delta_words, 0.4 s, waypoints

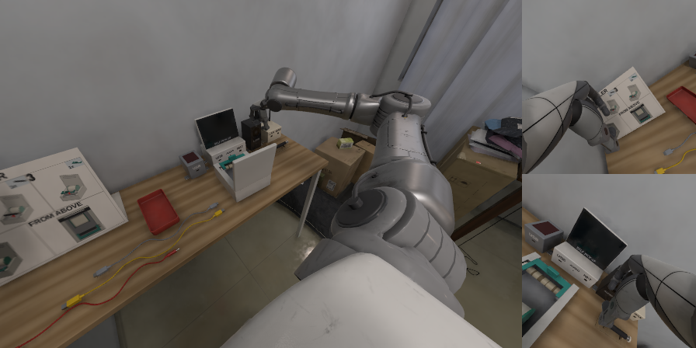R -5 404 711, 2 100 2, -67 0 74, 14, tips 16 30 122, 18 72 124, 7 47 80, -11 43 71. L -544 225 194, -3 100 -3, 67 0 -74, 13, tips 16 -30 122, 18 -72 124, 7 -47 80, -11 -44 71. Base. Head -42 44. Camera 1461, 0 70 72, 100 0 0

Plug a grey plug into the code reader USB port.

R left 13 near 13 open 1t500500500i500500500m500500500r500500500 Lt500500499i499500499m500500500r500500500 B500483500
